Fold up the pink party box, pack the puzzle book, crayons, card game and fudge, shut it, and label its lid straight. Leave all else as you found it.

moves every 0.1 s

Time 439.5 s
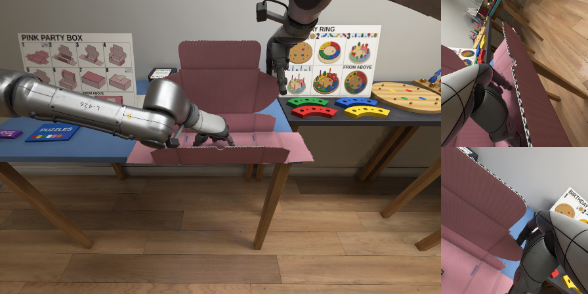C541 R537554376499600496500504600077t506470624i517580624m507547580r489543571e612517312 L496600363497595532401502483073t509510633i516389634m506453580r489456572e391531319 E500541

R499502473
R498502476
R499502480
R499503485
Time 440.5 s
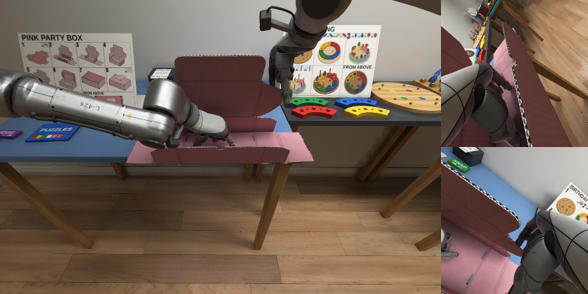C541 R536556365500600495500505600077t506470624i517580624m507547580r489543571e616517309 L497600363497595532401503483073t509510633i516389635m506453580r489456572e391531319 E500541

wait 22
Lt501495500
hold
Lt501495501
Lt501496501
hold
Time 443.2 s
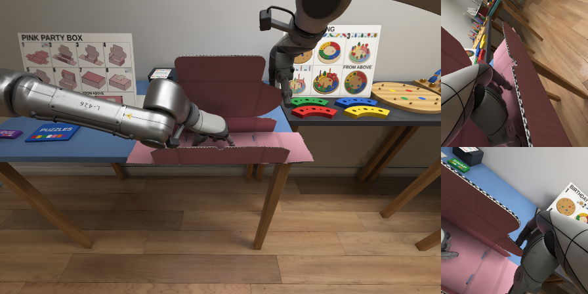C541 R536556365500600495500505600077t506470624i517580624m507547580r489543571e616517309 L496600363497595532401502483073t509510632i516389635m506453580r489456572e391531319 E500541

hold
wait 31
R500498507500500499500
R501496514 Li503513503
R500496519
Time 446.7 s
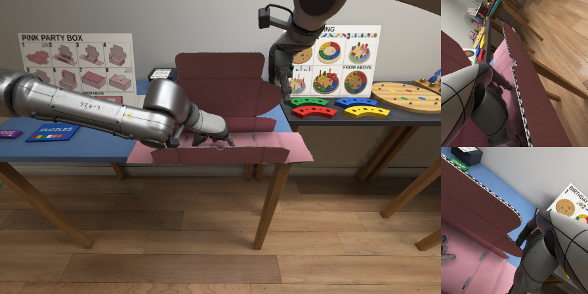C541 R537555368500600495500505600077t506470624i517579624m507547580r489543571e615517310 L497600363497595532401502483072t509510632i516389635m506453580r489456572e391531320 E500541

R499496522
R499497529
R499498535 Li504513503
R500502539
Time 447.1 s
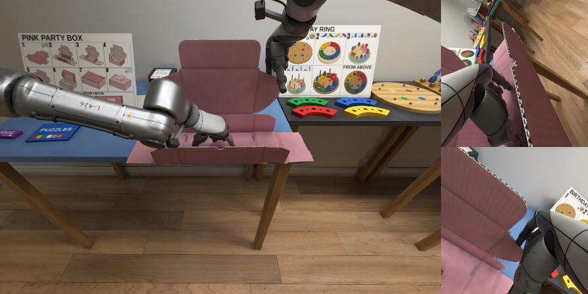C541 R537554381501600494500506600077t506470624i517579624m507547580r489543571e610518314 L497600363497595532401502483072t509510632i516389634m506453580r489456572e391531320 E500541

R500505539
R501509539
R501512538
R501515534
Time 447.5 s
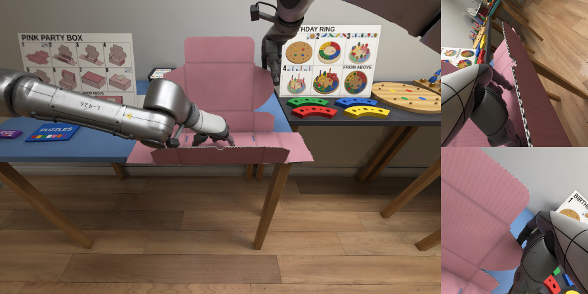C541 R537558398501600493500507600077t506470624i517579624m507547580r489543571e602522320 L497600363497595532401502483072t509509632i516389634m506453580r489456572e391531319 E500541

R500516530
R500515526
R500514521
R500512515 L498506499
